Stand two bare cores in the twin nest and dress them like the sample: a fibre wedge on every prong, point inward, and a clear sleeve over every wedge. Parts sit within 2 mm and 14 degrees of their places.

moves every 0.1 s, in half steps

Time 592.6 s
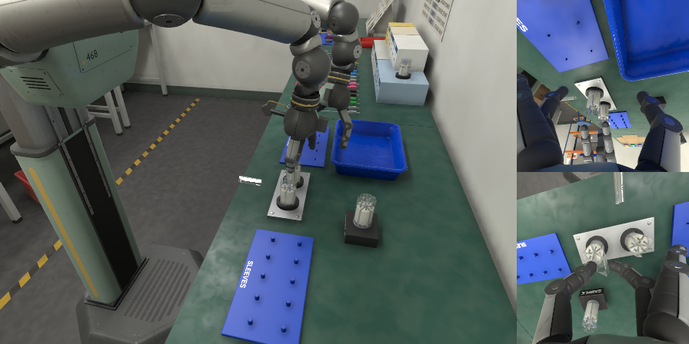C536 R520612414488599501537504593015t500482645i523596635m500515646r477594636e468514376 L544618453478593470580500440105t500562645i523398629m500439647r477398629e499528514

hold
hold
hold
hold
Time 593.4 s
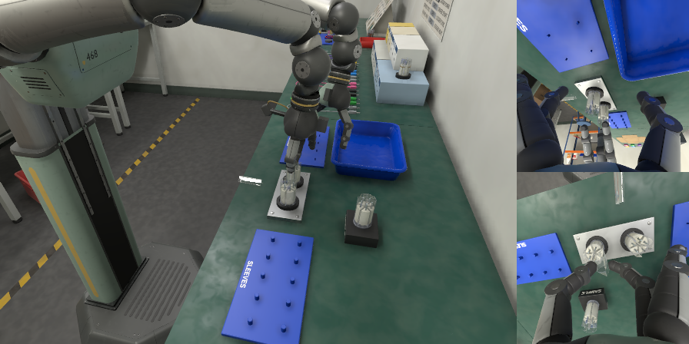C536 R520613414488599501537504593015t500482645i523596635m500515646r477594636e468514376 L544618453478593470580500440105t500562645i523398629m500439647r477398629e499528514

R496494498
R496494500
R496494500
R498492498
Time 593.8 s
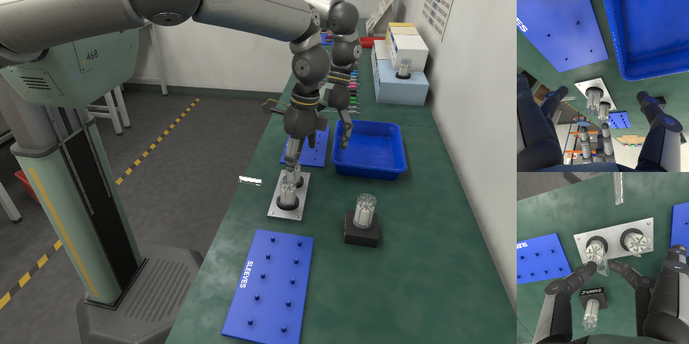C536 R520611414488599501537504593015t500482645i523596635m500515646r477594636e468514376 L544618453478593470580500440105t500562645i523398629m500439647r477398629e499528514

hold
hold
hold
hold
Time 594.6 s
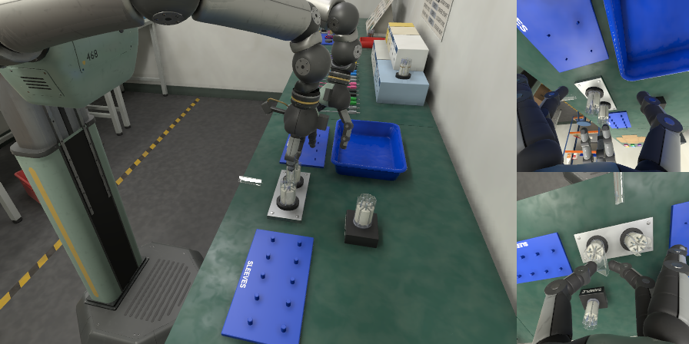C536 R520611414488599501537504593015t500482645i523596635m500515646r477594636e468513376 L544618453478593470580500440105t500562645i523398629m500439647r477398629e499528514

hold
hold
hold
hold
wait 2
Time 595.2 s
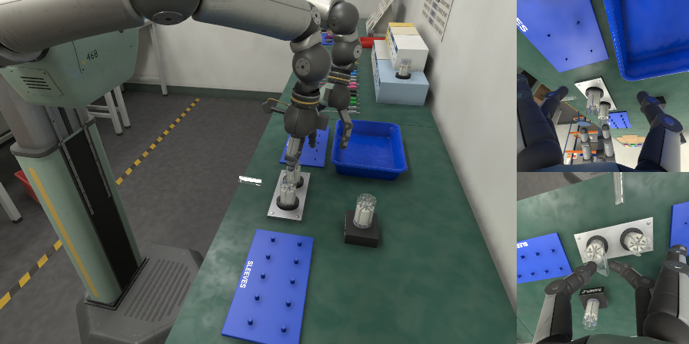C536 R520611414488599501537504593015t500482645i523596635m500515646r477594636e468513376 L544618453478593470580500440105t500562645i523398629m500439647r477398629e499528514

hold
hold
hold
hold
hold
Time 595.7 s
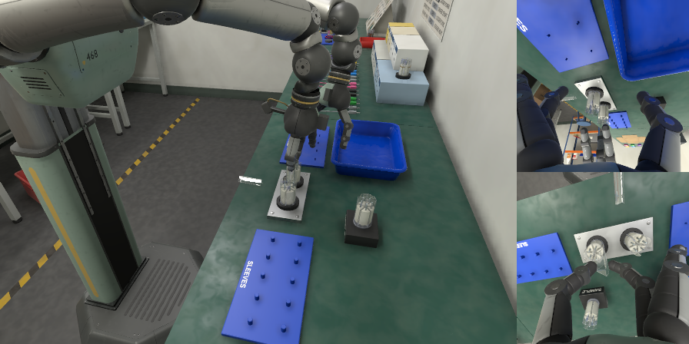C536 R520611414488599501537504593015t500482645i523596635m500515646r477594636e468513376 L544618453478593470580500440105t500562645i523398629m500439647r477398629e499528514

R498500498500504502500
R498500496502506504500
R498498496502506504500
R500498496502506504500
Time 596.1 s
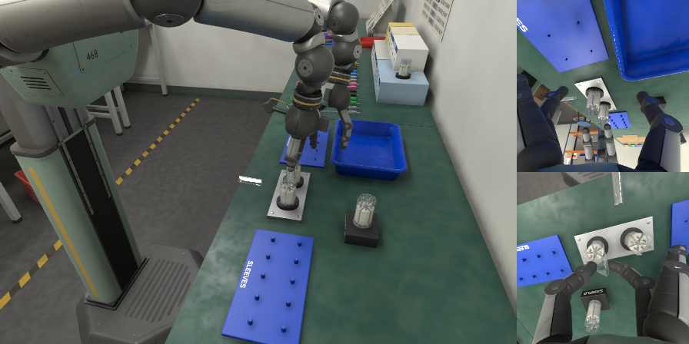C536 R520611413485599502540504591015t500482645i523596635m500515646r477594636e468514377 L544618453478593470580500440105t500562645i523398629m500439647r477398629e499528514

R500500498502506504500
R500500496502506504500
hold
hold
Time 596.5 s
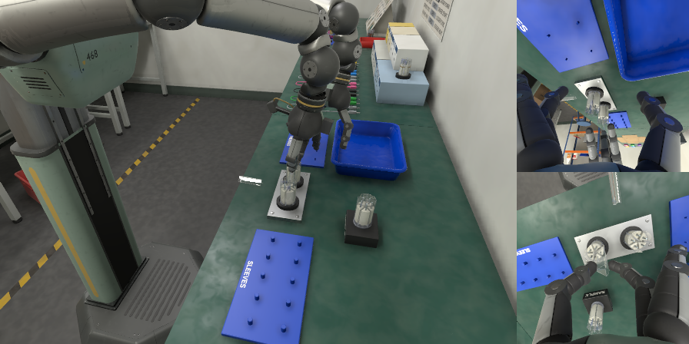C536 R521611413483598504544504590015t500482645i523596635m500515646r477594636e468515378 L544618453478593470580500440105t500562645i523398629m500439647r477398629e499528514

hold
hold
hold
hold
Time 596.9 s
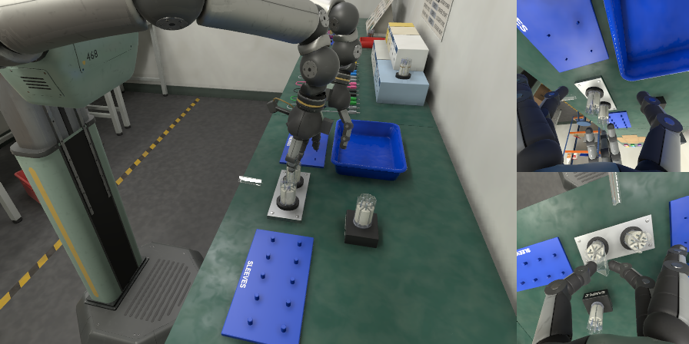C536 R521611413483598504544504590015t500482645i523596635m500515646r477594636e468515378 L544617453478593470580500440105t500562645i523398629m500439647r477398629e499528514

hold
hold
R496500500
R494502500502498500500
hold
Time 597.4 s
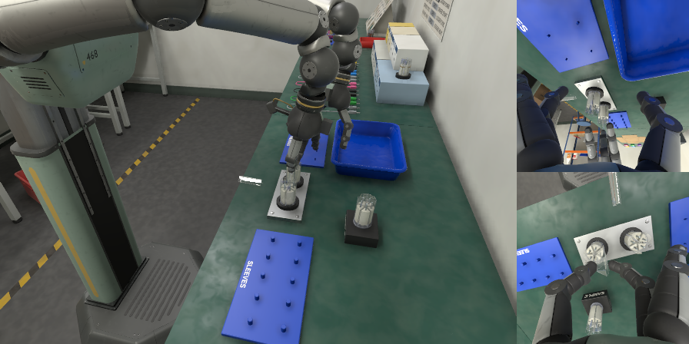C536 R521612413483598505543503590015t500482645i523596635m500515646r477594636e468516378 L544618453478593470580500440105t500562645i523398629m500439647r477398629e499528514

hold
R496500498
hold
hold
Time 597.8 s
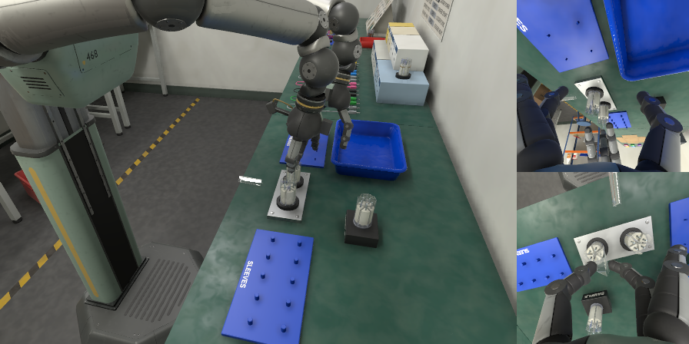C536 R520612413483598505543503590015t500482645i523596635m500515646r477594636e468516377 L544618453478593470580500440105t500562645i523398629m500439647r477398629e499528514

R494498498
hold
R494500498
hold
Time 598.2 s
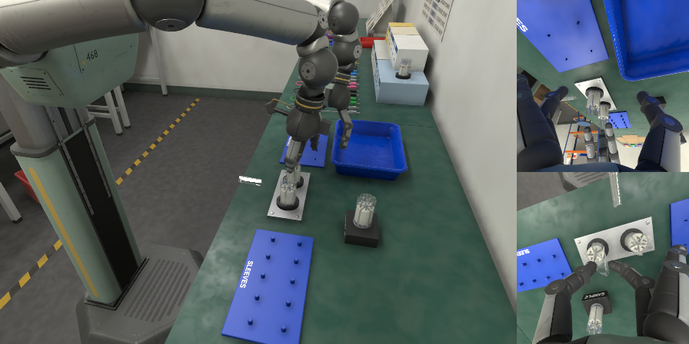C536 R520612413483598505543503590015t500482645i523596635m500515646r477594636e468516377 L544618453478593470580500440105t500562645i523398629m500439647r477398629e499528514

hold
R496498500
R494500500
hold
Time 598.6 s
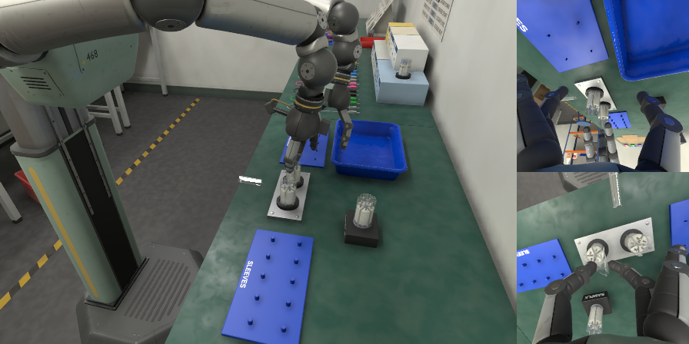C536 R520612413483598505543503590015t500482645i523596635m500515646r477594636e468516377 L544618453478593470580500440105t500562645i523398629m500439647r477398629e499528514

R496500498
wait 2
R496502498
R498502498
hold
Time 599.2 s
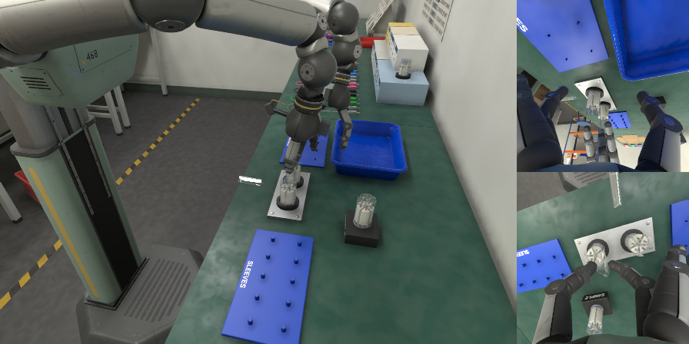C536 R520613413483598505543503590015t500482645i523596635m500515646r477594636e468516377 L544617453478593470580500440105t500562645i523398629m500439647r477398629e499528514

hold
R498500498
hold
hold
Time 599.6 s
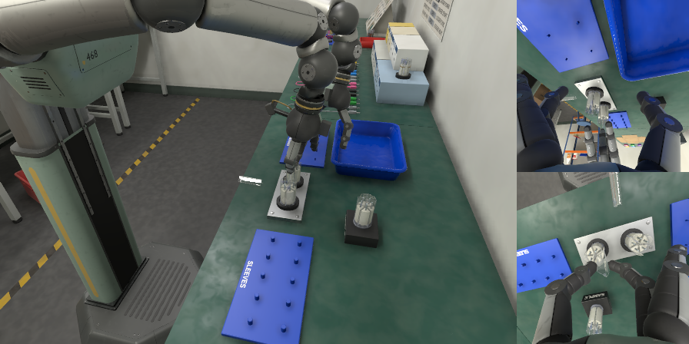C536 R520613413483598505543503590015t500482645i523596635m500515646r477594636e468516377 L544618453478593470580500440105t500562645i523398629m500439647r477398629e499528514

hold
hold
hold
hold
